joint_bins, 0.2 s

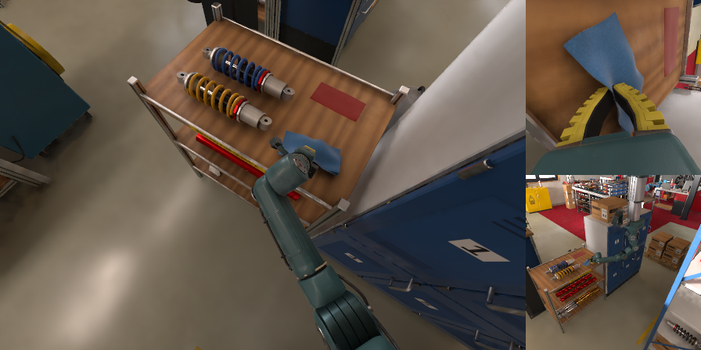R joints 32 -22 60 54 -36 -72 -24, 266 -380 858, -3 -64 -77, -4 -76 64, 0. Torso joints 320. Base. Camera 228 -48 1491, 18 -31 -93, -86 -51 0

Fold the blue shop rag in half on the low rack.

128 128 128 128 128 128 128 0 128 128 128 128
